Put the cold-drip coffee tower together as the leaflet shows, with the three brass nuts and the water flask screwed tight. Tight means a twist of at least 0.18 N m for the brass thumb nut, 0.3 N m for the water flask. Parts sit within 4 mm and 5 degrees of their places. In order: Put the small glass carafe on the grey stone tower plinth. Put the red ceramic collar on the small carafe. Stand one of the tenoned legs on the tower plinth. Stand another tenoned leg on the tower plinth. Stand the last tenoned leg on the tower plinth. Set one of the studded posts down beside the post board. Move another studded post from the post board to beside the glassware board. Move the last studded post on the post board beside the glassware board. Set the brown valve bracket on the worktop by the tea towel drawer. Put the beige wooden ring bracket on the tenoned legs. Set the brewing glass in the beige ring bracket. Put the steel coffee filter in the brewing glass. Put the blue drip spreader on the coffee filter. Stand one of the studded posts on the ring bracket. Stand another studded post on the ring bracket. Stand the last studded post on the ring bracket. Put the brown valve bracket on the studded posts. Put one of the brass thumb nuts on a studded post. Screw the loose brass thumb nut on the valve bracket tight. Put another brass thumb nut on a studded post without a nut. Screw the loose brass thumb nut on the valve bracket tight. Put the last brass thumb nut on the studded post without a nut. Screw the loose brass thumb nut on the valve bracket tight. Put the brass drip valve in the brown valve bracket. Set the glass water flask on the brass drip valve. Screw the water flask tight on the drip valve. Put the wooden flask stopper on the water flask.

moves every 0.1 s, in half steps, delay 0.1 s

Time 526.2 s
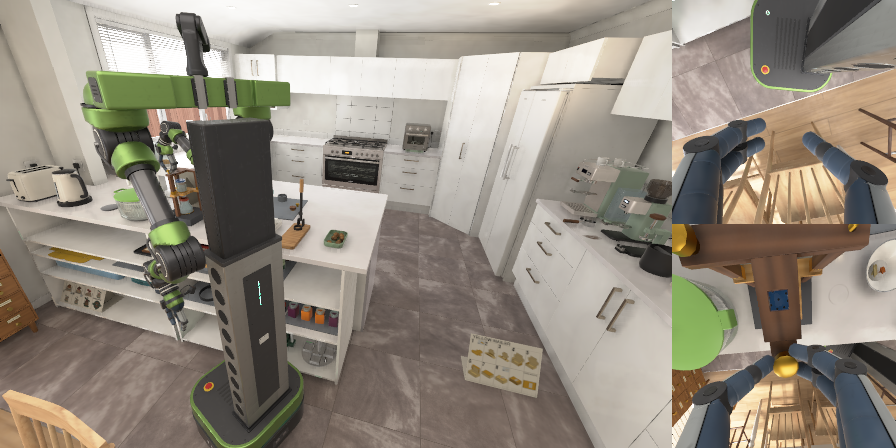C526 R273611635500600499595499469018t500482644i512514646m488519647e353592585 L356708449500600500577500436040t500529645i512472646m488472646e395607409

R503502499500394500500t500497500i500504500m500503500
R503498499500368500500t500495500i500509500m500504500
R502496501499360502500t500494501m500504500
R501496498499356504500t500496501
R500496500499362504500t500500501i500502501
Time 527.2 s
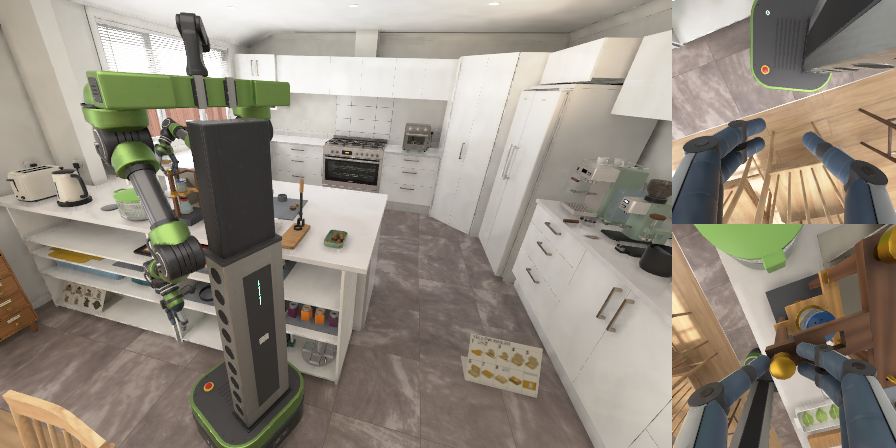C526 R272612635500600500544500590026t500478646i512521647m488521647e347565597 L356708449500600499577500436040t500529645i512472646m488472646e396607409

R503496497t500526486i500480491m500480491
R503500497m500478490
R503504497500510500500t500524489i500483494m500475490
R503504497500540500500t500518493i500488496m500480493
R503502497500572500500t500515494i500490497m500482493
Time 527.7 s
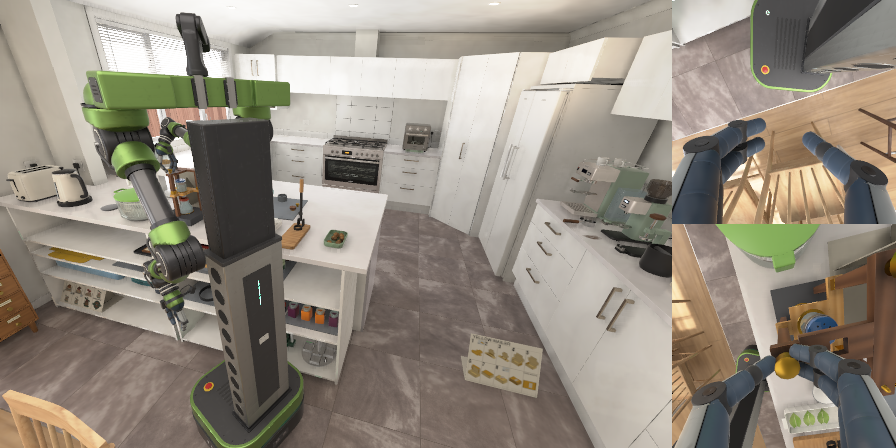C526 R272612635500600500537500593016t500484643i512514644m488519646e347562597 L356708449500600499577500436040t500529645i512472646m488472646e396607409

R505502498500602500500t500516494
R505500498500624500500t500519491i500488495m500480492
R505500498499638502500t500522490i500485494m500477491
R503500497499644502500t500525488i500483493m500475490
R502500494499646502500t500524488m500475489
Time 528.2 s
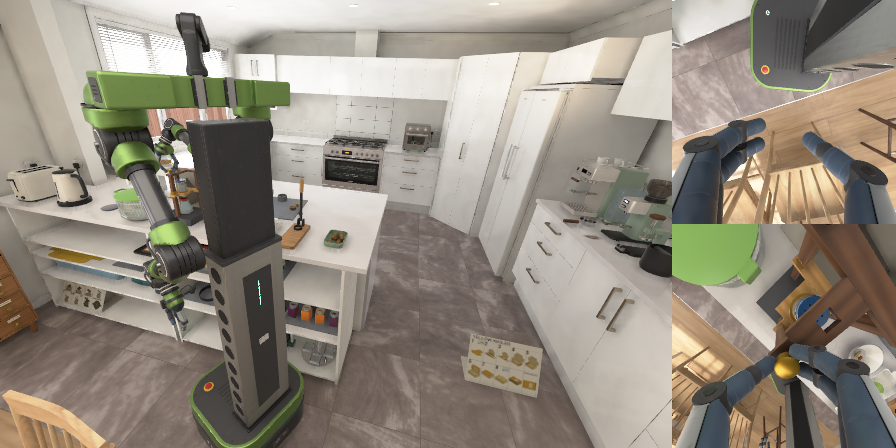C526 R273612635501600501585499552016t500484643i512514644m488519646e352582593 L356708449500600500577500436040t500529645i512472646m488472646e396607409

R501500496499646502500t500523489i500484494m500476490
R499500497501620503500t500511495i500492497m500488496
R499500497t500499500i500501500m500500501
R501500498502510501500t500498500i500502500m500502500
R503502499502446501500t500498500i500503500m500503500
